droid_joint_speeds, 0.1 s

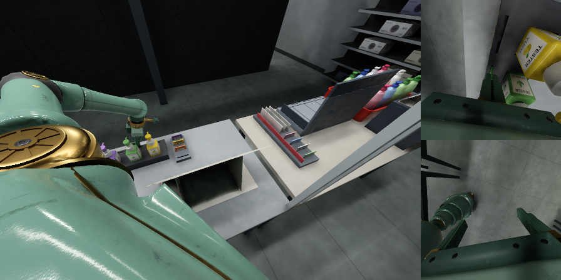R joints 109 13 67 106 23 131 8, 199 -583 439, 0 0 -100, 0 -100 0, 110. L joints 81 89 -118 85 104 -77 -8, 230 640 81, -28 16 -95, -50 -86 0, 3. Torso joints 403. Base. Head 39 49. Camera 105 50 637, 51 42 -75, 63 -77 0

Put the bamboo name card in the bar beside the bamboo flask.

[0.00, 0.00, 0.00, 0.00, 0.00, 0.00, 0.00, 0.00, -0.02, 0.04, 0.00, 0.01, 0.01, 0.17, -0.12, 1.00, 0.000, 0.000, 0.000, 0.00, 0.00, 0.00]
